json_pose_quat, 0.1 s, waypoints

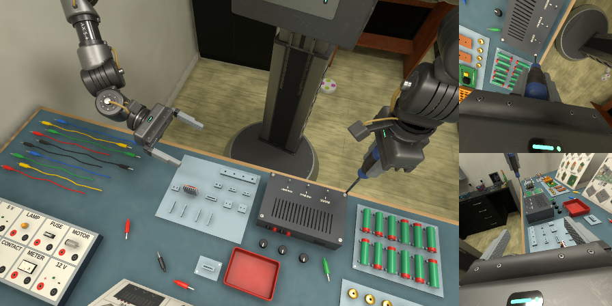R 513 -85 165, -11 96 -26, 99 11 0, 110. L 399 316 233, 0 0 -100, -91 -40 0, 29. Base. Camera 777 200 719, -45 -28 -85, -50 86 -2
{"right": {"position": [0.513, -0.085, 0.165], "rotation": [0.455, -0.529, -0.590, -0.406], "gripper": 0.110}, "left": {"position": [0.399, 0.316, 0.233], "rotation": [0.000, 0.838, -0.546, 0.000], "gripper": 0.029}, "base": [0.000, 0.000, 0.000]}

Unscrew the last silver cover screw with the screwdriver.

{"right": {"position": [0.513, -0.085, 0.164], "rotation": [0.457, -0.525, -0.589, -0.410]}, "left": {"position": [0.398, 0.316, 0.229], "rotation": [0.001, 0.815, -0.580, 0.000], "gripper": 0.000}}
